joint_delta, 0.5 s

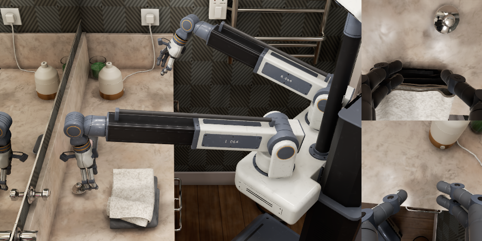R joints -17 104 198 12 -78 51, 711 81 193, 35 31 -88, 80 -58 11, 42, tips 0 -30 145, 12 29 147, -12 29 147. L joints 49 98 257 -1 -106 86, 464 656 110, -10 -10 -99, 71 -70 0, 55, tips 0 37 145, 12 -36 147, -12 -35 147. Torso joints 615. Camera -540 1280 1308, 53 -56 -63, -72 -70 1

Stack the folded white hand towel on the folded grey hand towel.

R500500500500500500499t500499500i500500500m500500500 L432490497512494571501t500500500i500499500
